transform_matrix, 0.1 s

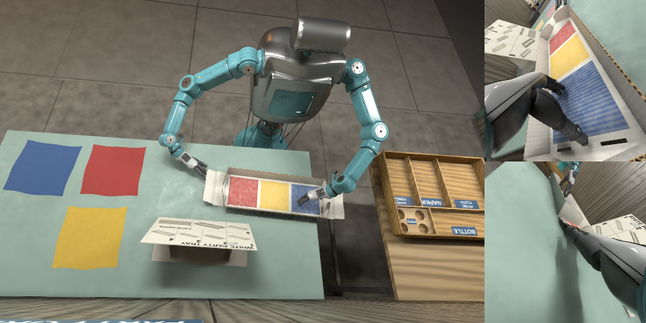R 428 -468 784, 20 13 -97, 55 81 22, 29, tips 56 104 74, 27 143 97, 4 153 102. L 568 129 820, 6 7 -100, -23 97 6, 96, tips 15 12 123, 21 -106 124, 5 -103 126. Base. Camera 960 -376 2076, -42 11 -90, 0 99 13
right matrix: -0.813 0.548 0.196 0.428 0.575 0.807 0.132 -0.468 -0.086 0.220 -0.972 0.784; gripper: 0.029; thumb: 0.056 0.104 0.074; index: 0.027 0.143 0.097; middle: 0.004 0.153 0.102
left matrix: -0.972 -0.227 0.057 0.568 -0.223 0.972 0.071 0.129 -0.072 0.056 -0.996 0.820; gripper: 0.096; thumb: 0.015 0.012 0.123; index: 0.021 -0.106 0.124; middle: 0.005 -0.103 0.126
base: 0.000 0.000 0.000

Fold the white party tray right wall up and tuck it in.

right matrix: -0.819 0.542 0.187 0.430 0.568 0.812 0.133 -0.462 -0.079 0.215 -0.973 0.800; gripper: 0.030; index: 0.028 0.143 0.097; middle: 0.004 0.154 0.102
left matrix: -0.975 -0.220 0.027 0.564 -0.215 0.969 0.122 0.130 -0.053 0.113 -0.992 0.804; thumb: 0.016 0.012 0.123; middle: 0.004 -0.114 0.126
